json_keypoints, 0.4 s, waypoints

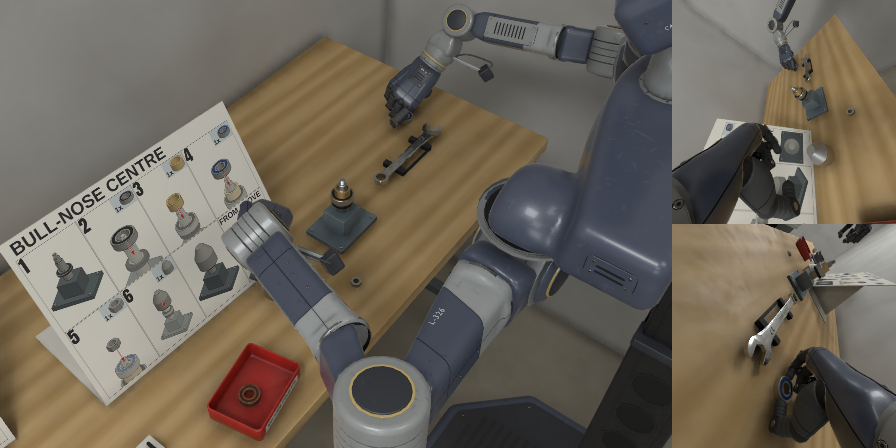R 562 -274 -3, 33 0 -95, 0 100 0, 17, tips 17 24 106, 17 69 107, 6 44 71, -10 40 63, -21 40 56. L 444 287 168, 28 5 -96, -41 91 -7, 26, tips 16 -18 107, 16 -75 108, 6 -44 74, -10 -40 66, -21 -39 59. Base. Camera -100 815 1077, 41 -53 -75, -79 -61 0
{"right": {"points": [523.2, -274.6, 110.5, 562.3, -292.6, -3.0, 562.3, -255.7, -2.8], "thumb": [16.9, 24.4, 106.0], "index": [17.4, 68.9, 106.7], "middle": [6.2, 43.6, 70.7], "ring": [-9.6, 39.8, 62.7], "little": [-21.4, 39.7, 56.2]}, "left": {"points": [410.3, 280.7, 282.6, 434.5, 307.7, 166.0, 453.4, 266.0, 169.2], "thumb": [15.9, -18.3, 106.8], "index": [16.2, -75.0, 108.2], "middle": [6.4, -43.5, 73.8], "ring": [-9.9, -40.1, 66.2], "little": [-21.0, -38.8, 59.3]}, "base": [0.0, 0.0, 0.000]}

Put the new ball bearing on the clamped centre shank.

{"right": {"points": [522.7, -274.9, 124.2, 561.7, -285.8, 10.7, 561.7, -263.7, 10.8], "thumb": [17.9, 33.7, 103.4], "index": [19.2, 57.9, 103.5], "middle": [6.2, 43.7, 65.8], "ring": [-9.6, 39.8, 58.7], "little": [-20.5, 40.7, 53.5]}, "left": {"points": [410.7, 280.2, 282.5, 434.9, 307.3, 165.9, 453.8, 265.5, 169.1], "thumb": [16.0, -18.3, 106.8], "index": [16.0, -75.0, 108.1], "middle": [6.4, -43.5, 73.9], "ring": [-10.0, -40.1, 66.3], "little": [-20.7, -38.8, 59.3]}, "base": [0.0, 0.1, 0.000]}
